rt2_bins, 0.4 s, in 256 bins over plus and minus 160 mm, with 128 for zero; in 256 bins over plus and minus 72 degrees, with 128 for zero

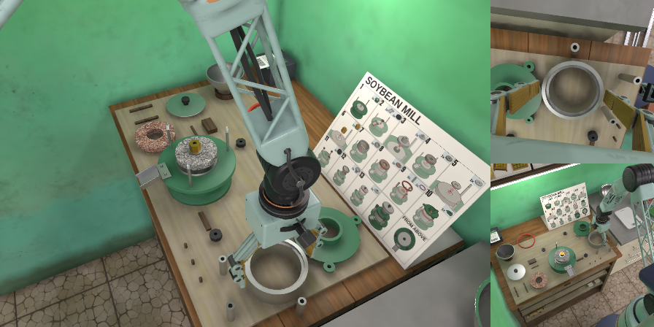R 719 -99 53, 0 0 -100, -100 2 0, 162. Base. Camera 463 -462 835, 31 62 -72, 90 -44 0

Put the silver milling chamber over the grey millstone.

0 128 128 128 128 128 128 67 128 128 128
